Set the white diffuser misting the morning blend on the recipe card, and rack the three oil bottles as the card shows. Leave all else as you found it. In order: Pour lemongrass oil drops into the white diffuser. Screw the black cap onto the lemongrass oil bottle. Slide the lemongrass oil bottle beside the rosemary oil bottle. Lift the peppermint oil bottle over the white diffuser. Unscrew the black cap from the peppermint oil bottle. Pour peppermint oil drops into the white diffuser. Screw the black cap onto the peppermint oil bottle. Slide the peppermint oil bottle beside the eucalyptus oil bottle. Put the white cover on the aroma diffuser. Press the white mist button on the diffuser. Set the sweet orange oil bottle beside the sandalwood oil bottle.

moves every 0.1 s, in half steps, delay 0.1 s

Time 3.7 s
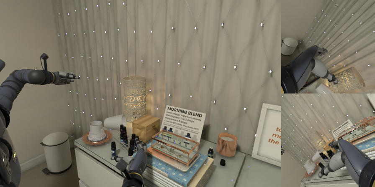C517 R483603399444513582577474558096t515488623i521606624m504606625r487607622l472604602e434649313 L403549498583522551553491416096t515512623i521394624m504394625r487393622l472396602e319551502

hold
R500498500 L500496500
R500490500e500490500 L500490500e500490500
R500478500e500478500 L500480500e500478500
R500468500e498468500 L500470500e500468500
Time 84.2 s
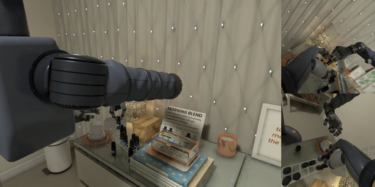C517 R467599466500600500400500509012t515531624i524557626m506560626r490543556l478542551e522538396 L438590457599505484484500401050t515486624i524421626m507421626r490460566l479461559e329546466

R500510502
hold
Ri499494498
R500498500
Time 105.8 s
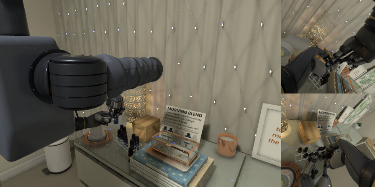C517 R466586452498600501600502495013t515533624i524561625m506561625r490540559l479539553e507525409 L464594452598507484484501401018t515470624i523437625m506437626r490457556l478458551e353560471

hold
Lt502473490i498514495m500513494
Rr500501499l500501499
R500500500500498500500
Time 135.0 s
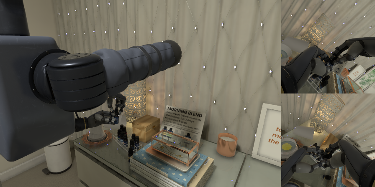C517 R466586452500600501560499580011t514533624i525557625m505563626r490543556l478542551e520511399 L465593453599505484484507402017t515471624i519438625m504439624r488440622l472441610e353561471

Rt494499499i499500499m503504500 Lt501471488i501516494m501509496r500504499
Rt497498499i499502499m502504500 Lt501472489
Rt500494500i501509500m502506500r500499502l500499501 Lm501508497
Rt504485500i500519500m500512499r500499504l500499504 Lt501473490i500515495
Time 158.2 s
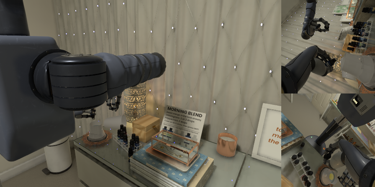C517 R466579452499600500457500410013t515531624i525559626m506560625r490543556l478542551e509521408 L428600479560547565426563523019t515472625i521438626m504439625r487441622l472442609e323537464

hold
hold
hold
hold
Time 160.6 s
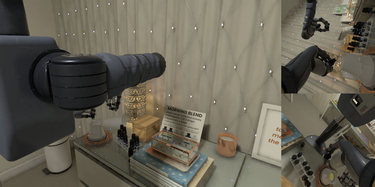C517 R466579452499600501457500410013t516531624i524559625m506559625r490543556l478542551e509521408 L428600479560547565426563523019t515472625i521438626m504439625r488441622l472442609e323537464

hold
hold
hold
L500500500496500499500
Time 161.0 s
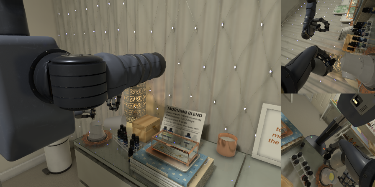C517 R466579452499600501457500410013t516531624i524559625m506559625r490543556l478542551e509521408 L428600479560547565426563523019t515472625i521438626m504439625r488441622l472442609e323537464

L497504506474500487500m501506497r501506497e505496505
L494510513450500475500
L493510515435500468500
L494508511429500467500
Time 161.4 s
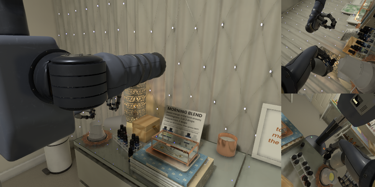C517 R466579452499600501457500410013t516531624i524559625m506559625r490543556l478542551e509521408 L427602481566554552435575505019t515472625i521438626m504439624r488441621l472442609e324537465

L497502508436500470500t498475492i500514496m500505498r500504498
L502496502444500474500
L532478481440500471500
L564462461431500465500e531514520
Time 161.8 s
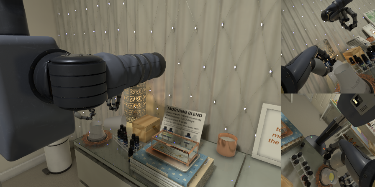C517 R466579452499600501457500410013t516531624i524559625m506559625r490543556l478542551e509521408 L428602481579556525453581466019t514473625i521438626m504439624r488441621l472442609e324538465

L581464448424500462500e548530525
L583476444420500461500t501474491r501505498e559542525
L584490438418500461500
L585496436420500461500
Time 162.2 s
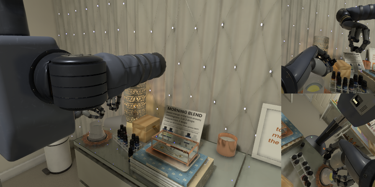C517 R466579452499600501457500410013t516531624i524559625m506559625r490543556l478542551e509521408 L446594468593537496474559423019t514473625i521439626m504439624r488440621l472442609e334544470

L578502439426500462500
L569504445435500468500e574564497
L550504458451500477500
L529500475468500484500
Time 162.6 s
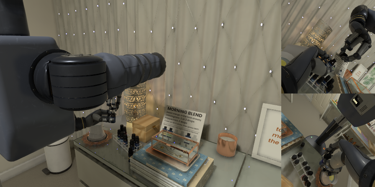C517 R466579452499600501457500410013t516531624i524559625m506559625r490543556l478542551e509521408 L463594455599505484484516403019t514472625i521439626m504439624r488440621l472442609e350559471

L510500488
L503500496496500497500
L500500500
hold
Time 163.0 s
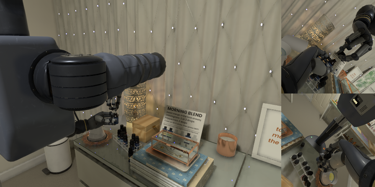C517 R466579452499600501457500410013t516531624i524559625m506559625r490543556l478542551e509521408 L465594453599498485485507401019t514472625i521439626m504439624r488440621l472442609e355563470

Lt502475492
R500504498
R500508498
R500510498
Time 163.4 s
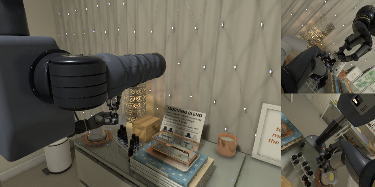C517 R466579452499600501457500410013t516531624i524559625m506559625r490543556l478542551e509522408 L465594453599498485485507401019t515472625i521438626m504439624r488441621l472442609e355563470

R500510500
R500510498
R500512498
R500512498
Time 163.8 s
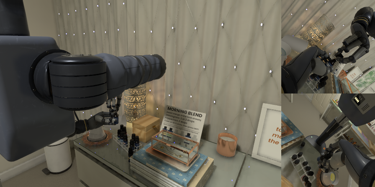C517 R466582452500600501457500410013t516531624i524559625m506559625r490543556l478542551e509523408 L465594453599498484485507401019t515472625i521438626m504439624r488441621l472442609e354563470

R498510500
R500510500
R500510500
R500508500
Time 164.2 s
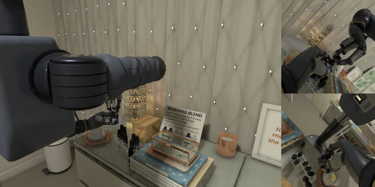C517 R466584452499600500457500410013t516531624i524559625m506559625r490543556l478542551e509524408 L465594453599498484485507401019t515472625i521438626m504439624r488441621l472442609e354563470

Lt502474491i499514495r500504498
hold
hold
R500502500t502521493i498491497m499488494
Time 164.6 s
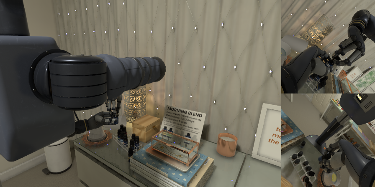C517 R466585452499600500457500410013t516531624i524559625m506559625r490543556l478542551e509525408 L465594453599498485485507401019t515472625i521438626m504439624r488440621l472442609e354563470

R500504500500508498500t503522492i498490496m499487493
R500504500500544498500t503523492e530500479
R500502498500582500500
R502502498500600502500e573502446
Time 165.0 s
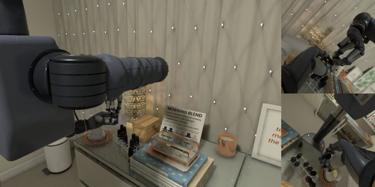C517 R466585452501600501445501417013t516531624i524559625m506559624r490543556l478542551e511525406 L465594453599498485485507401019t515472625i521438626m504439624r488440621l472442609e354563470

R502502498500604502500 Lt503475492r501503499
R502500498502606500500
R500502498502606500500e568480429 L498498500500500500500
R500502498502604502500
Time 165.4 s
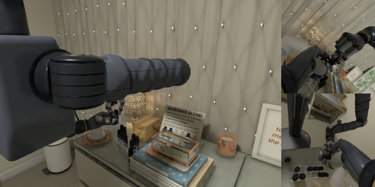C517 R466586452501600500401501488013t516531624i525558625m506559624r490543556l478542551e527525393 L465594453599499484484507401019t515472625i521438626m504439624r488440621l472442609e355563470

R500500500502600502500e538442450
R500500500500582502500
R500502498500562500500e502430486
R500504498502552500500
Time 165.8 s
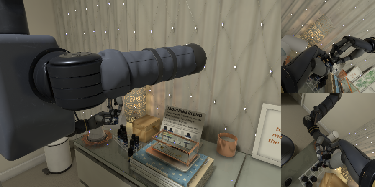C517 R466586452500600499415501552013t516531624i525558625m506559624r490543556l478542551e535514383 L465594452599499484484507401019t515472625i521438626m504439624r488440621l472442609e355563470

R500500500502550500500t502522492i498492497m499489495
R500502498500548500500e481442507
R499502496498546500500e496486501
R498502498498546500500e516534493
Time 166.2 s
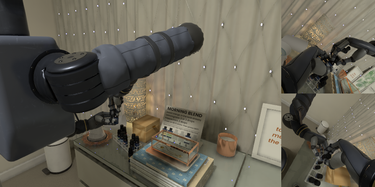C517 R466586452500600500439500579013t516531624i525559625m505559624r490543556l478542551e532500384 L465594453599499484484507401019t515472625i521438626m504439624r488440621l472442609e354563470

R500502500500546500500t503522492i497490496m500487494e519560493
R502504500500556500500e517574497
R502502500500576500500
R500502500500594498500
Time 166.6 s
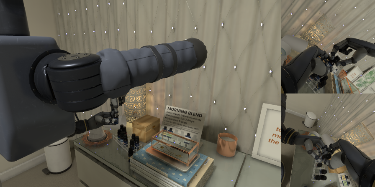C517 R466586452500600499475501597013t516531624i524559625m505559624r490543556l478542551e535510383 L465594452599499484484507401019t515472625i521438626m504439624r488440621l472442609e354563470

R498502500500602498500
R498502500500606500500e445526567
R500502500498606500500
R502504500498606498500e428518570 Lt504474491r500503499
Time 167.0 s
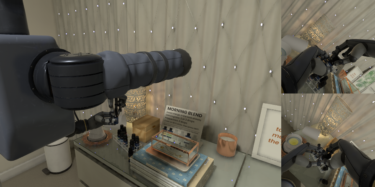C517 R466586452499600500540500592013t516531624i523560625m505559624r490543556l478542551e527518393 L465594453599499484484507401019t515472625i521438626m504439624r488440621l472442609e355563470

R500504498498604498500e428516560
R498500498496604497500e425494554 Le502500502
R498502498496606499500t501522492m500488494
R500502498498592500500t500515496i499493498m500492497
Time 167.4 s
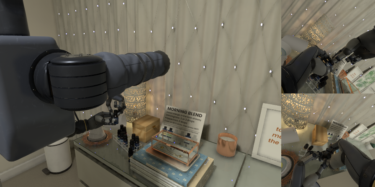C517 R466586452499600501596500527013t516531624i523559625m505559624r490543556l478542551e512520406 L465594453599498484485507401019t515472625i521438626m504438624r488440621l472442609e355563470

R501502496498552500500t500504499i500498499m500498499e473536513
Rt501499500i500501500m500501500
R501502496498504500500t501498500i500503500m500502500
Rt501497500i500504500m500503500
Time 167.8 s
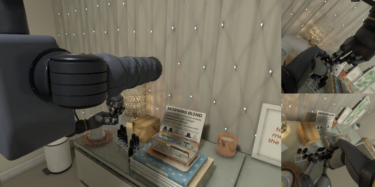C517 R466586452500600501600500494016t515529624i524560625m505560624r490543556l478542551e506525410 L465594453599499484484507401019t515472624i521438626m504438624r488440621l472442609e355562470

Rt500495500i500506500m500506500r500500501l500500501
Rt500492500i500509501m501510501r500498503l501498503
Rt499494500i500508501m501509501r500499503l500499503
Ri500505500r500498506l501498505
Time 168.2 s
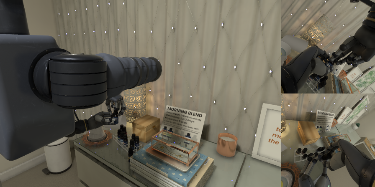C517 R466586452500600500600500494030t516523624i524569625m505568625r490542558l478541553e506525410 L465594453599498484485507401019t516472624i521438626m504438624r488440621l472442609e355563470

Ri500502500l500499503
Rr500500504
Rr500500502l500500502
R500500500500486500500r500500502 Li499516494
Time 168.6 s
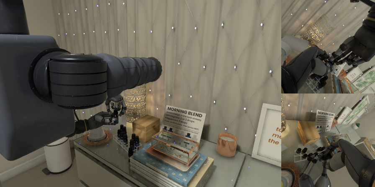C517 R466586452500600500600500494036t515521624i524572626m506572625r490541564l478539556e506525410 L465594453599498484485507401019t516472624i521438626m504438624r488440621l472442609e355562470

R500498500500448500500m500501500e522458492
R500496500500412500500r500500502l500500502e538434479
R500496498500398500500
R501498496500398500500
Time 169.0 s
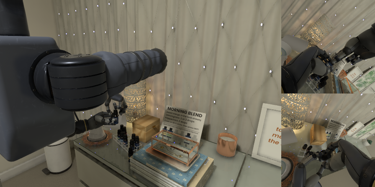C517 R466586452500600500592500540036t515521624i524572626m506572625r490541566l478539559e510518407 L465594453599499484485507401019t516472624i521438626m504439624r488440621l472442609e355563470

R502500498500398502500l501500500 Lt502475492
R502498500500396502500
R500498500500396500500e565484433
R500498498500398500500
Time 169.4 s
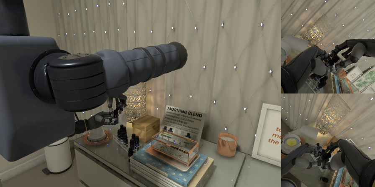C517 R466586452501600499537501593036t515521624i524572626m506573625r490541566l479539559e524513396 L465594453599499484484507401019t516472625i521438626m504439624r488440621l472442609e355563470

R500498500500402502500e545478441
R500500500500408502500
R502500500502426502500e511466475
R502500502501442504500
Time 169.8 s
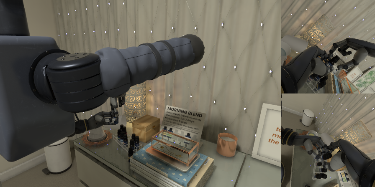C517 R466586451502600499467501594036t515521624i524572626m506573625r490541566l479539559e533507384 L465594453599499484485507401019t516472625i521438626m504439624r488440621l472442609e355563470

R502498502500450502500
R502498502500452500500
R502500502500452500500e511530496
R500500502500450500500e524578490
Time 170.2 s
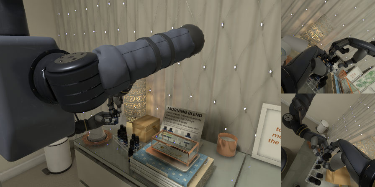C517 R466585452501600500434501575036t515521624i524572626m506573625r490541566l479539559e532501383 L465594453599498484485507401019t516472625i521438626m504439624r488440621l472442609e355563470

R500500500500448502500e520594491 Lt501475491m500506497r500502500
R502500498500446502500e510592500
R500500498500430500500e494588511
R500500500500412500500
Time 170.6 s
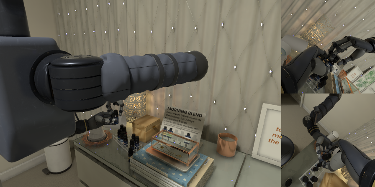C517 R467585452500600500409500542036t515521624i524572626m506573625r490541566l479539559e536519382 L465594453599499484485507401019t515472625i521438626m504438624r488440621l472442609e355563470

R498502502500402500500
R500500502500398500500e443518565
R500502500500396498500 Lr500504499
R500500502500396498500t500502500i500498500m500498500e426492570
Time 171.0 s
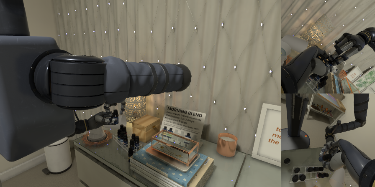C517 R466585452500600500405500470036t515521624i524572626m506573625r490541566l479539559e528530392 L465594453599499484485507401019t515472624i521438626m504438624r488440622l472442609e355563470

R500502500500396498500t500505500i500494500m500495500
R500502500500396498500t500505500
R500502502500426498500t500505500i500494500m500495500
R502500502501470496500t500504500i500494500m500495500
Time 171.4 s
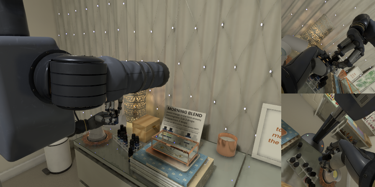C517 R466586451498600500445499416028t515525624i524567626m506569625r490541566l479539559e512529406 L465594453599499484485507401019t515472624i521438626m504439624r488440622l472442609e355563470

R504500501501494496500t500504500i500494500m500495500
Rt500504500i500494500m500495500
Rt500504500i500494500m500495500
Rt500499500i500494500m500495500
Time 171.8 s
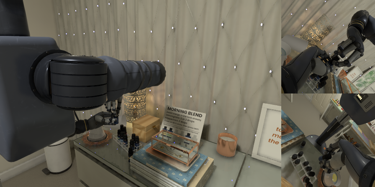C517 R466586452499600500457500410017t515529625i524560626m506562625r490541566l479539559e509529408 L465594452599499484484507401019t515472624i521438626m504439624r488440622l472442609e355563470

Rt500506498i499496498m500498498r500500499
Rt501516495i498493497m500494497r500500497l500500498
Rt503526491i498491495m500491495
Ri498489496r500500497l500500497
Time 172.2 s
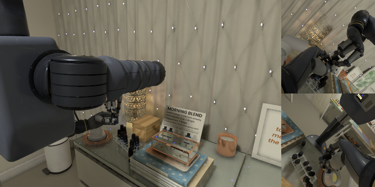C517 R466586452500600500457500410014t515530624i524558625m506561625r490541565l479539558e509529408 L465594453599499484485507401019t515472624i521438626m504439624r488440622l472442609e355563470

Ri498488496m500489496r500500497
Rl501501498
Ri497488495m499489495r500500497l501501498 Lt501474491r501504498
Rl500501498 Lt502466486i499520492m501508497r501505498
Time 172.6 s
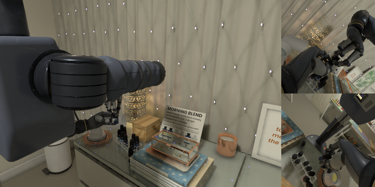C517 R466586452500600500457500410013t515531624i525558626m507561625r490541561l479540555e509529408 L465594453599499484485507401019t515472624i521438626m504439624r488440622l472442609e355563470

Rr500500497l500500498 Lt502465486i499521492
Lm501509497
Rr499501497l500501498 Lt502465485
hold
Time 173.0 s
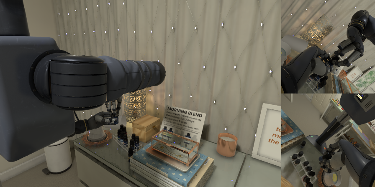C517 R466586452500600500457500410013t515531624i524558625m506560625r491541559l479540553e509529408 L465594453599499484485507401018t515472625i522438626m504439624r488440621l472442609e355563470

hold
R498500498500544500500t503525491r500501499l500501499e530498483
R498500498500588500500t503526490i497487495m500489495
R501500496500604500500r500501499l500500499e578504439
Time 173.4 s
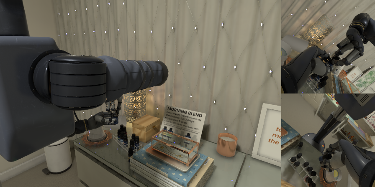C517 R466586452501600500438501422013t515531624i524558625m506560625r490542557l478542551e511528406 L465594453599498484484507401018t516471624i522438626m505438625r488440622l472442609e355563470

R501500496502606500500r500501499
R498498498502608500500
R496500499500606502500e563490432
R496500501500600502500
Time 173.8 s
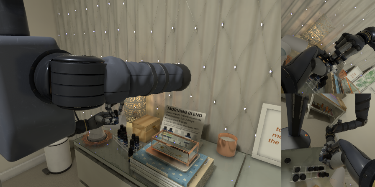C517 R466586451502600500401502490013t514531624i523558625m506561625r490543556l478542551e527529392 L465594452599499484484507401018t515471624i522438626m505438625r488440622l472442609e355563470

R496500499502592502500e539454452
R498500500502580502500
R498500500502568500500 L500498500
R498500500502560500500e504446491
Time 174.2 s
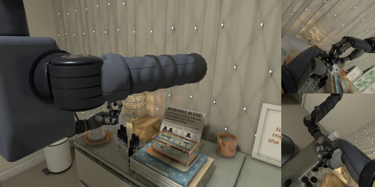C517 R466586452501600500412501547013t515532624i523558625m506561625r490543556l478542551e536520382 L465594453599499484484507401018t515471624i522438626m505438625r488440622l472442609e355563470

R498500500500556500500e496440499
R498500500500556500500
R498500500500558500500
R500502500500558502500
